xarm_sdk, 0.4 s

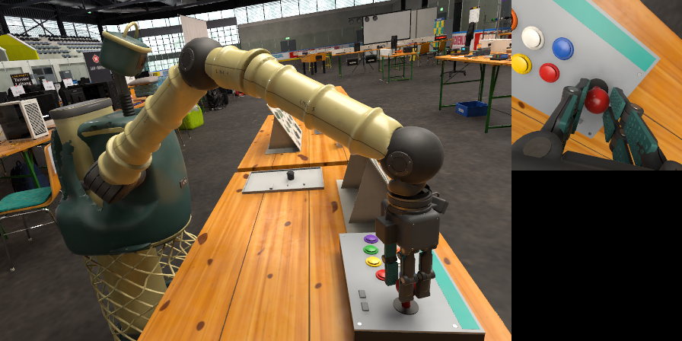R 858 -582 111, 0 0 -100, 33 -94 1, 31. Base. Camera 727 -1064 515, -21 92 -34, 98 17 -13
arm.set_servo_cartesian([857.9, -582.0, 111.5, 179.7, -0.1, 19.3])
arm.set_gripper_position(238)
base.move(0.0, 0.0, 0.0)

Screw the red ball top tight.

arm.set_servo_cartesian([857.3, -580.7, 109.9, 180.2, -0.1, 19.8])
arm.set_gripper_position(332)
base.move(0.0, 0.1, 0.0)
